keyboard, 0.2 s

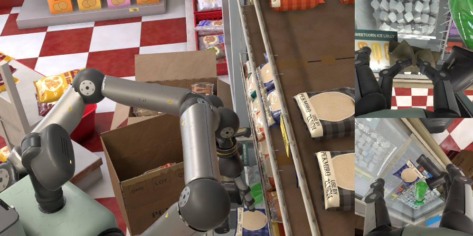R 11 1115 1094, 0 100 0, -72 0 70, 126, tips 0 -75 145, 23 74 147, 0 74 147, -23 74 147. L 22 1246 1334, 17 99 0, -7 1 -100, 4, tips 0 12 146, 23 -89 138, 0 -9 144, -23 -103 128. Camera 2109, -7 61 79, 99 11 0

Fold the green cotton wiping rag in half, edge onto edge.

L> a2 r4 w1 k1 l7 x4 middle 0 1 0
